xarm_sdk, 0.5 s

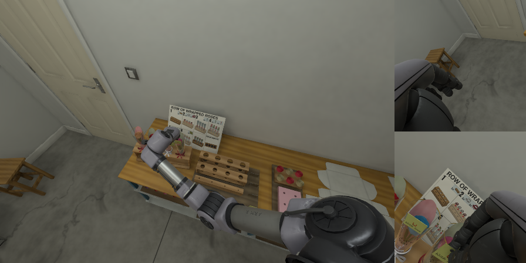R 618 -297 360, 6 -7 -100, 56 -82 9, 0, tips 15 39 125, 21 52 126, 5 52 126, -11 41 61, -27 39 55. L 476 358 333, 0 0 -100, -100 0 0, 96, tips 15 12 123, 26 -105 124, 5 -106 125, -16 -106 122, -40 -102 103. Base. Head -48 52. Camera 210 -56 1024, 41 -46 -79, -74 -67 0
right.set_servo_cartesian([617.7, -296.6, 359.8, 174.6, -0.6, 34.6])
right.set_gripper_position(0)
right.move_thumb(14.7, 38.9, 124.5)
right.move_index(20.8, 52.0, 125.8)
right.move_middle(5.0, 52.3, 125.7)
right.move_ring(-11.5, 41.0, 61.3)
right.move_little(-27.3, 38.7, 55.2)
left.set_servo_cartesian([475.6, 358.4, 332.9, 180.0, 0.0, -90.0])
left.set_gripper_position(850)
left.move_thumb(15.0, 12.0, 123.1)
left.move_index(25.9, -105.4, 124.4)
left.move_middle(5.0, -106.2, 125.3)
left.move_ring(-16.1, -106.3, 121.7)
left.move_little(-39.7, -102.0, 103.2)
base.move(0.0, 0.0, 0.0)
head.move(-48.1, 52.0)

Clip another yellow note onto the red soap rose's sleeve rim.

right.set_servo_cartesian([618.0, -296.5, 359.9, 174.6, -0.6, 34.6])
right.move_thumb(15.4, 41.9, 123.7)
right.move_index(20.9, 48.7, 124.8)
right.move_middle(5.0, 50.3, 124.6)
right.move_ring(-11.5, 41.0, 61.2)
right.move_little(-27.1, 38.7, 55.1)
left.set_servo_cartesian([476.0, 358.7, 333.2, 180.0, 0.0, -90.0])
base.move(68.5, 33.9, -0.1)
head.move(-48.0, 52.0)
